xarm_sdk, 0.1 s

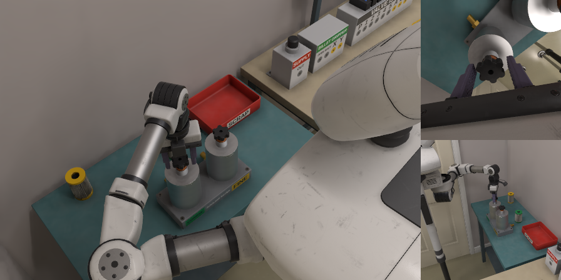R 601 15 202, 0 0 -100, -57 -82 0, 54. Base. Camera 63 400 1091, 46 -42 -78, -71 -70 -4
arm.set_servo_cartesian([601.2, 15.5, 201.8, 179.8, -0.1, -34.6])
arm.set_gripper_position(419)
base.move(0.0, 0.0, 0.0)

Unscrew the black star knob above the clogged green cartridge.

arm.set_servo_cartesian([601.0, 15.3, 201.7, 179.8, 0.0, -34.4])
arm.set_gripper_position(110)
